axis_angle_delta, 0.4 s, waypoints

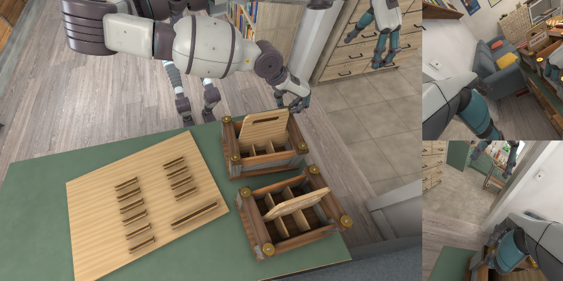R 710 234 913, 0 0 -100, 47 88 0, 17, tips 23 39 152, 34 75 154, 8 78 155. L 679 499 1046, 0 1 -100, -100 -1 0, 119, tips 21 14 152, 30 -130 154, 6 -130 154. Camera 1088 -155 1523, -49 11 -86, 34 94 -7

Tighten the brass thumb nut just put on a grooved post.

right position: 0.1 -0.2 0.0; rotation: 0.00 0.00 1.00 1.0; gripper: 2.1; thumb: 0.0 -0.2 0.0; index: 0.0 0.2 0.0; middle: 0.0 0.2 0.0
left position: 0.0 0.0 0.0
